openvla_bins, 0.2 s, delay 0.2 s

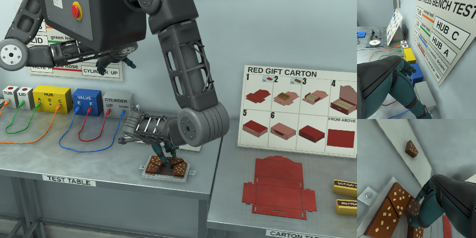R -25 140 1536, 43 84 32, 32 -48 82, 25, tips 15 19 124, 15 72 125, 7 45 63, -10 42 56. L -225 -196 1669, 25 39 89, 96 0 -27, 96, tips 15 12 123, 21 -106 124, 4 -106 125, -13 -107 122. Base. Camera 920, 0 -87 -50

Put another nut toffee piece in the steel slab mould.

128 128 128 128 128 128 69 128 121 129 128 134 129 128 128 128 128 128 128 128 128 128 128 128 128 255 128 128 128 128 128 128 128 128 128 128 128 128 128 128 128
